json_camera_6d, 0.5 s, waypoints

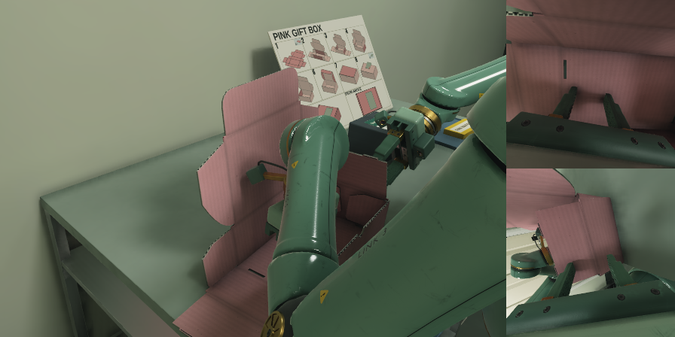R 219 13 800, -66 70 -28, 33 60 72, 59. L 67 149 712, -7 86 51, 71 -31 63, 49. Base. Camera 1290, 1 -89 -45
{"right": {"position": [0.219, 0.013, 0.800], "rotation": [-0.671, -0.387, 0.633, 0.333, 0.605, 0.723], "gripper": 0.059}, "left": {"position": [0.067, 0.149, 0.712], "rotation": [-0.698, -0.408, 0.588, 0.712, -0.312, 0.629], "gripper": 0.049}, "base": [0.000, 0.000, 0.000]}

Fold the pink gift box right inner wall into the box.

{"right": {"position": [0.203, 0.022, 0.787], "rotation": [-0.752, -0.353, 0.557, 0.340, 0.516, 0.786], "gripper": 0.060}, "left": {"position": [0.067, 0.157, 0.713], "rotation": [-0.691, -0.405, 0.599, 0.719, -0.305, 0.624], "gripper": 0.050}, "base": [0.000, 0.000, 0.000]}
